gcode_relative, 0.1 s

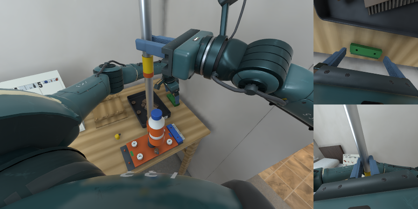R 331 211 458, 4 100 -3, 100 -4 0, 21. L 639 268 47, 17 -12 -98, 56 83 0, 110. Base. Head 32 46. Camera 98 42 565, 59 37 -72, 52 -85 0

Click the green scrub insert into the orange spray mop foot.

T1 G91 G1 X0.0 Y0.0 Z0.0 A0.0 B0.0 C0.0 S0.0
T2 G91 G1 X1.2 Y-0.1 Z-7.3
